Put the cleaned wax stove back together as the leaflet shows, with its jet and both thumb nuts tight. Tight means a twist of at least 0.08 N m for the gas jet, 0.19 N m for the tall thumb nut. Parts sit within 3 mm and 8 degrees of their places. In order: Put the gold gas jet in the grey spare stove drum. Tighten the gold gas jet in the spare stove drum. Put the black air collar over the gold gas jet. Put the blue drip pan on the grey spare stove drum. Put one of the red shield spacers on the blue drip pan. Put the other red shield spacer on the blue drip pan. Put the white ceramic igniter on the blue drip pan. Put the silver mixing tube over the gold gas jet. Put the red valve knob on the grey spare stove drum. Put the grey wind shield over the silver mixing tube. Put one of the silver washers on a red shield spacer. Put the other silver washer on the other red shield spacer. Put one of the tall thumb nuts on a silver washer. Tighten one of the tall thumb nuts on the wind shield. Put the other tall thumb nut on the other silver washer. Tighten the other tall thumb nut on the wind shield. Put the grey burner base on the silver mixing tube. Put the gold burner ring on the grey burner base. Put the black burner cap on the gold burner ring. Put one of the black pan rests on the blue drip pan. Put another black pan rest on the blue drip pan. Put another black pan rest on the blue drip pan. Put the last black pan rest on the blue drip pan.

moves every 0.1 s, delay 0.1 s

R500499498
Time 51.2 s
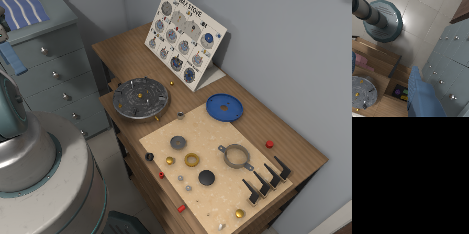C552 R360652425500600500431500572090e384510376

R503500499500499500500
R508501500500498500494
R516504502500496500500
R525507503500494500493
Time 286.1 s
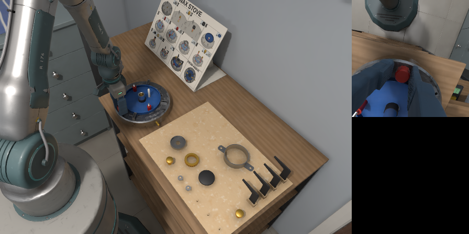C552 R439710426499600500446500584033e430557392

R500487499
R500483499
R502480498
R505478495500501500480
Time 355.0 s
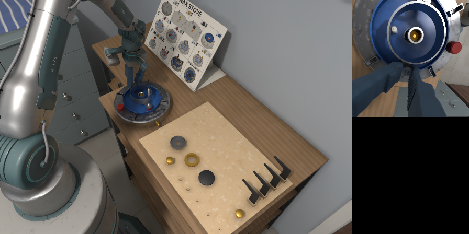C552 R450704450487599492415485450016e438566398

R500499499
R500500499
R500501499
hold
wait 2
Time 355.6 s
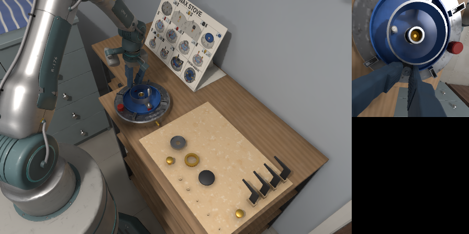C552 R450705450487599492415485450016e438567398

R500499498500500500504
hold
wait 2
R499498499
hold
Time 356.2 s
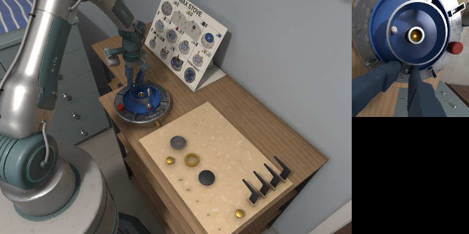C552 R450705450487599492415484450020e438567398

R499497498
hold
hold
hold
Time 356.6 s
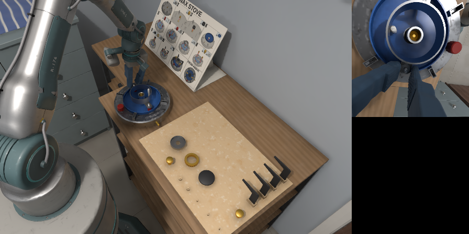C552 R450704449487599492415485450020e438566398

R500498499
R500496499
R499492499
R499489499
R499485498
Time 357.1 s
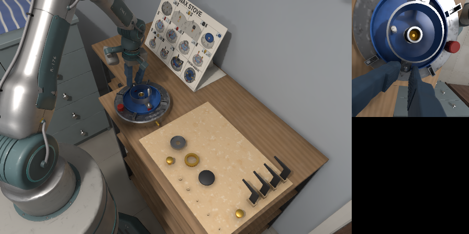C552 R450702450487599492415485450020e438565397

R500482496
R503479492
R506479489
R505485491501500500500
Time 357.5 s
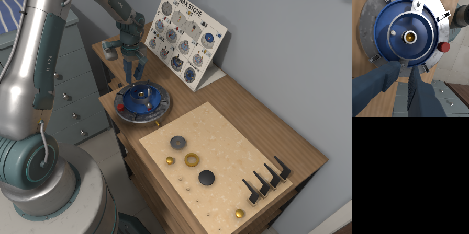C552 R451694447487599492415485450020e437559392

hold
hold
hold
R506492487500500499512
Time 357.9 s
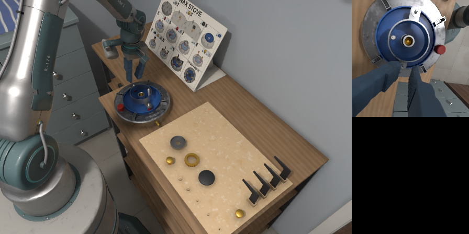C552 R452693446487599493415485450020e437558391

R512487473501501498500
R518488463502502498500
R522494458501502497500
R523497457501501497500
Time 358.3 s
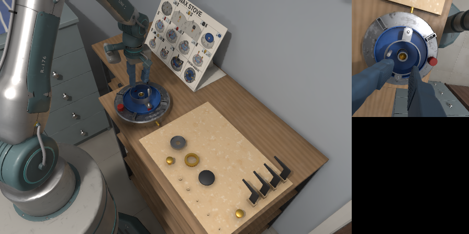C552 R459689432490599495413489451032e439551381

R523497456501501497500
R522497456501502497500
R521498457501502497500
R520501457501501497500
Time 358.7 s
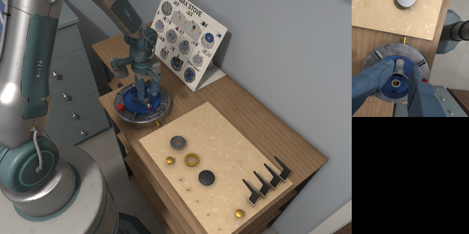C552 R469688414494600498412493453032e443545371

R519505456501501497500
R519508455
R518510454500501498500
R517511455500501498500
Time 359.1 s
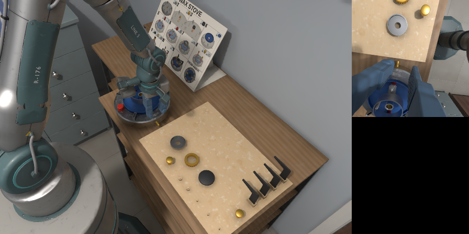C552 R477692395496600499411496454032e449543363

R515511456500501498500
R515511457500501498500
R516513458500501498500
R514515462499501498500
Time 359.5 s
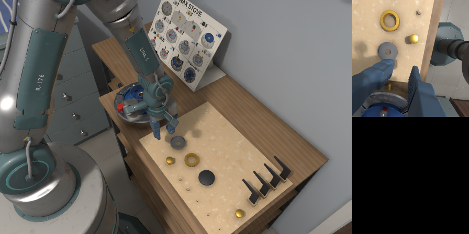C552 R484697377498600501410499455032e457544356

R511516468499501498500
R507518477
R505520484
R503519490
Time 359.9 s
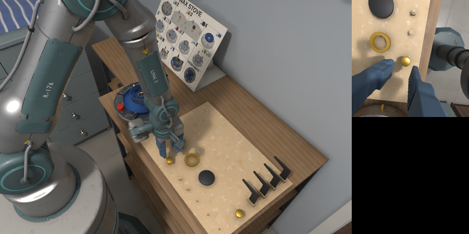C552 R488705366500600500410500456032e466549354

R502516494
R501511497
R500506498
R500502499
